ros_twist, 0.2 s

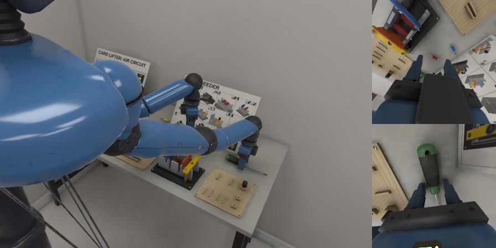R 679 -394 17, -1 0 -100, 100 0 -1, 46. L 602 -140 167, 0 0 -100, 82 57 0, 56. Base. Camera -264 -582 855, 73 39 -57, 50 -86 5

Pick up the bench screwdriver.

right_twist: {linear: {x: 0.000, y: 0.000, z: -0.010}, angular: {x: 0.00, y: 0.00, z: 0.00}}
right_gripper: {position: 0.046}
left_twist: {linear: {x: 0.000, y: 0.000, z: 0.000}, angular: {x: 0.00, y: 0.00, z: 0.00}}
left_gripper: {position: 0.056}
cmd_vel: {linear: {x: 0.000, y: 0.000}, angular: {z: 0.00}}
